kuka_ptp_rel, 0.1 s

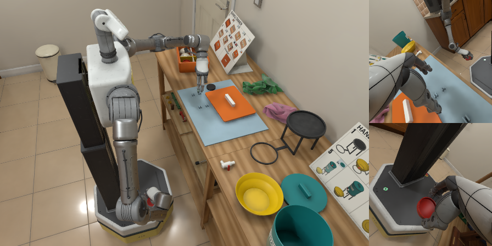R joints -10 44 -58 72 -79 40 45, 114 -233 473, 0 10 -99, -36 93 10, 54, tips 13 15 134, 26 85 135, 7 84 135, -11 44 64. L joints 45 50 -32 123 100 -81 -29, 499 116 998, -4 -6 -100, 19 98 -7, 90, tips 10 3 135, 25 -104 137, 7 -103 136, -11 -43 71. Torso joints 735. Base. Camera 83 -1002 1919, 20 66 -72, 96 -28 0

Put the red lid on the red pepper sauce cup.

R: PTP_REL {A1 0.60, A2 1.21, A3 0.63, A4 2.66, A5 0.70, A6 0.79, A7 0.51}
R: GRIP(38.8)
L: PTP_REL {A1 0.11, A2 -0.15, A3 0.64, A4 -1.29, A5 1.69, A6 0.11, A7 0.92}
L: GRIP(78.7)
L: SET_thumb({thumb_x -0.5, thumb_y -1.3, thumb_z -0.6})
L: SET_middle({middle_x 0.0, middle_y -2.3, middle_z 0.0})
